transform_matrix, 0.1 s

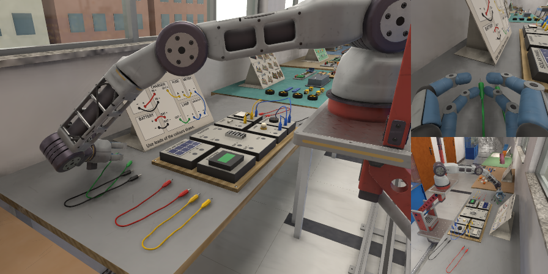R 855 200 55, 34 -85 -40, -93 -37 0, 22, tips 18 -20 130, 18 18 128, -18 15 146, -18 -7 144. Base. Camera 128 772 451, 51 -78 -37, -84 -54 -1
matrix: 0.152 -0.929 0.339 0.855 -0.369 -0.371 -0.852 0.200 0.917 0.005 -0.399 0.055; gripper: 0.022; thumb: 0.018 -0.020 0.130; index: 0.018 0.018 0.128; middle: -0.018 0.015 0.146; ring: -0.018 -0.007 0.144
base: 0.000 0.000 0.000

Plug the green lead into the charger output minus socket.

matrix: 0.198 -0.925 0.325 0.848 -0.433 -0.380 -0.817 0.211 0.879 0.021 -0.476 0.085; index: 0.018 0.017 0.128; middle: -0.018 0.002 0.141; ring: -0.018 0.004 0.139
